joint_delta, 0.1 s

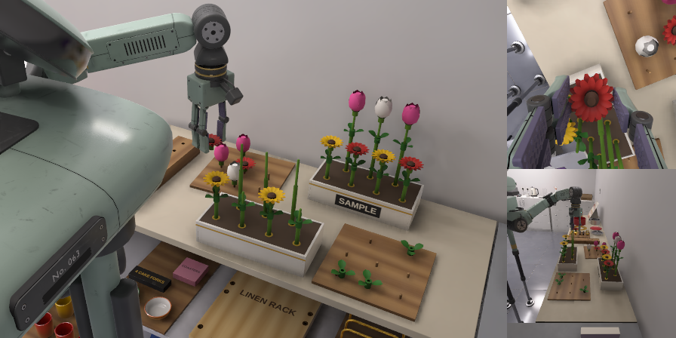R joints -56 112 70 108 63 101 58, 652 -28 204, 1 0 -100, 90 -44 1, 44. Torso joints 601. Base. Camera -278 -447 799, 79 27 -55, 35 -94 4

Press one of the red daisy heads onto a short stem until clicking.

R512543464516439506398498
